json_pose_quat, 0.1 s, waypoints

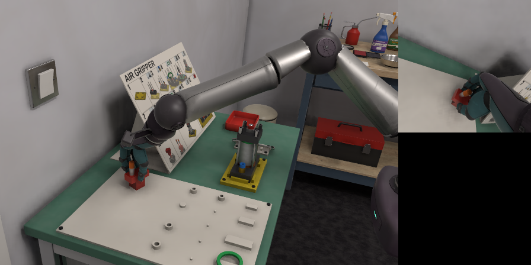R 739 154 42, -1 -2 -100, 93 -36 0, 25, tips 15 27 124, 21 67 125, 4 67 125, -13 66 122, -27 64 109. Base. Camera 344 881 588, 27 -85 -46, -94 -33 6
{"arm": {"position": [0.739, 0.154, 0.042], "rotation": [0.007, 0.826, 0.564, -0.011], "gripper": 0.025, "thumb": [0.015, 0.027, 0.124], "index": [0.021, 0.067, 0.125], "middle": [0.004, 0.067, 0.125], "ring": [-0.013, 0.066, 0.122], "little": [-0.027, 0.064, 0.109]}, "base": [0.000, 0.000, 0.000]}

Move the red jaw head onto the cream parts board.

{"arm": {"position": [0.738, 0.154, 0.043], "rotation": [0.006, 0.826, 0.564, -0.011], "gripper": 0.041, "thumb": [0.015, 0.016, 0.124], "index": [0.021, 0.078, 0.125], "middle": [0.004, 0.078, 0.125], "ring": [-0.013, 0.080, 0.122], "little": [-0.027, 0.077, 0.110]}, "base": [0.000, 0.000, 0.001]}
